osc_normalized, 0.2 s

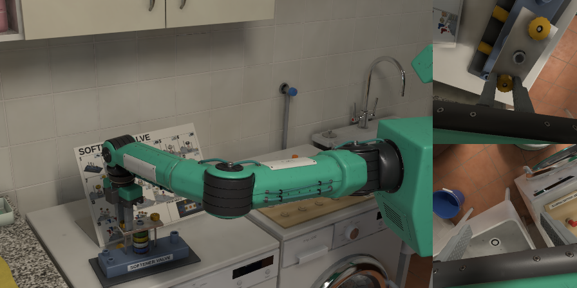R 461 -333 216, 0 0 -100, 0 100 0, 110. L 255 806 141, 1 -1 -100, -86 -51 -1, 25. Base. Camera -1030 911 869, 90 -25 -37, -26 -97 2

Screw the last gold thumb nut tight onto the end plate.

[0.000, 0.000, 0.000, 0.000, 0.000, 0.000, -1.00, -0.002, -0.001, 0.000, 0.006, -0.001, -0.295, 0.79, 0.000, 0.000, 0.000]
